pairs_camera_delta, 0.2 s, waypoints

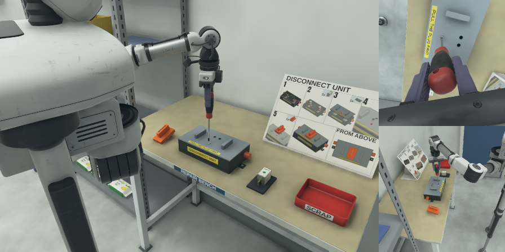R 71 -90 1000, 3 88 48, 25 -47 85, 33. Base. Camera 649, -3 -88 -48

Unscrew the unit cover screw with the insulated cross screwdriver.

position x=-1 y=-1 z=-1 rotation rx=+0.8 ry=+26.7 rz=+14.7 grip=-9 | base forward=-1 left=+0 turn_left=+0.0
